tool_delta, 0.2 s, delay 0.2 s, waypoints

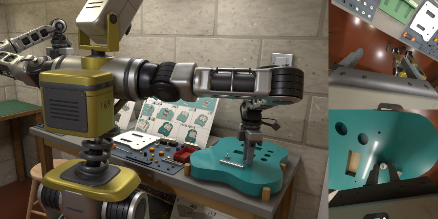R 311 436 946, 0 100 0, 6 0 -100, 26. L -448 181 1233, 0 100 0, 93 0 -36, 110. Base. Camera 503, 0 26 97, 100 -1 0

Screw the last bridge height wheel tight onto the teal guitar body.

R500500500500500398500 L500500500 B500500500
